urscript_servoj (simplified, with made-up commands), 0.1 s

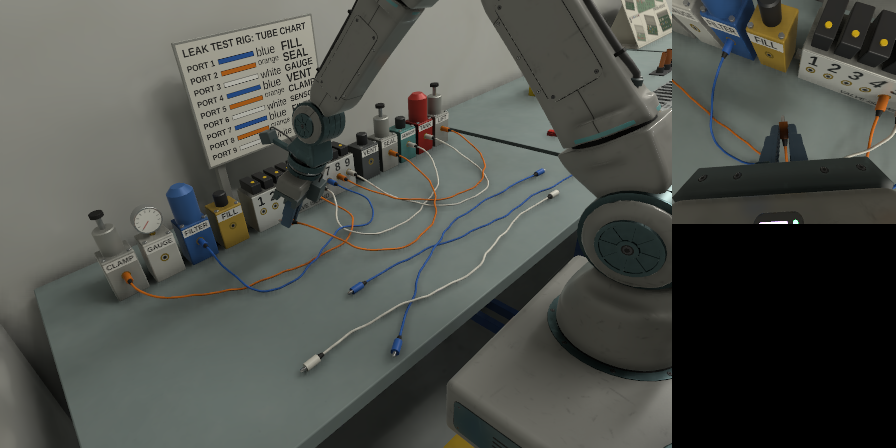R joints -1 30 13 111 1 15 -15, 610 131 926, 39 19 -90, 42 -91 0, 12. Torso joints 509. Base. Camera -41 506 1353, 68 -51 -52, -65 -75 -12
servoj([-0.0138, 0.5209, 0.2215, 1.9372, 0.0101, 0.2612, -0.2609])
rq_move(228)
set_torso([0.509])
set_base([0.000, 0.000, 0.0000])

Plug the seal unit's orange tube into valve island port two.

servoj([-0.1647, 0.5532, 0.0180, 1.8718, 0.0231, 0.2770, -0.0606])
rq_move(254)
set_base([0.000, 0.000, -0.0001])
